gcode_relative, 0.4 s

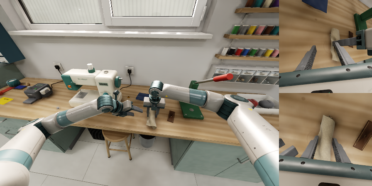R 610 -26 35, 14 1 -99, 0 -100 -1, 48. L 588 82 73, 47 -52 -71, 0 -81 59, 64. Base. Camera 142 11 587, 79 9 -61, 11 -99 0

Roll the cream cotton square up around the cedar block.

T1 G91 G1 X-16.8 Y-49.8 Z25.0 A16.6 B-7.0 C-2.6 S57.4
T2 G91 G1 X-0.4 Y-0.8 Z-0.1 A-0.1 B-0.2 C0.2 S64.4
